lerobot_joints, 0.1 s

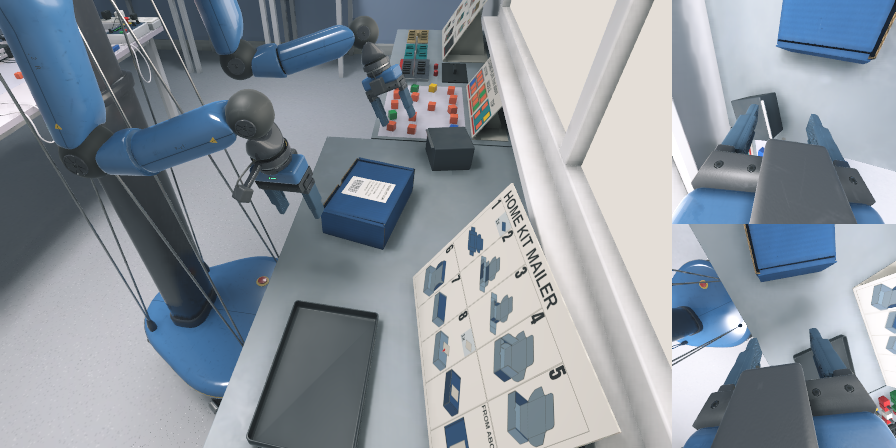R joints -3 -15 126 9 -98 -72, 379 -164 172, 21 17 -96, 96 -23 17, 70. L joints 13 2 103 17 -82 -116, 537 252 160, 44 -20 -88, -86 20 -47, 70. Torso joints 755. Base. Camera 584 -739 675, -17 72 -67, 98 19 -4
{"right_j1.pos": -3.3, "right_j2.pos": -14.9, "right_j3.pos": 125.7, "right_j4.pos": 9.1, "right_j5.pos": -97.8, "right_j6.pos": -72.0, "right_grip.pos": 75, "left_j1.pos": 12.7, "left_j2.pos": 2.4, "left_j3.pos": 102.7, "left_j4.pos": 17.0, "left_j5.pos": -81.9, "left_j6.pos": -116.4, "left_grip.pos": 75, "t1.pos": 755.3, "forward.pos": 0.0, "left.pos": 0.0, "turn_left.pos": 0.0}

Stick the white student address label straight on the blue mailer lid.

{"right_j1.pos": -3.1, "right_j2.pos": -15.0, "right_j3.pos": 125.8, "right_j4.pos": 8.8, "right_j5.pos": -98.0, "right_j6.pos": -72.3, "right_grip.pos": 75, "left_j1.pos": 12.7, "left_j2.pos": 2.5, "left_j3.pos": 102.5, "left_j4.pos": 16.9, "left_j5.pos": -81.8, "left_j6.pos": -116.4, "left_grip.pos": 75, "t1.pos": 755.3, "forward.pos": 0.1, "left.pos": 0.0, "turn_left.pos": 0.0}
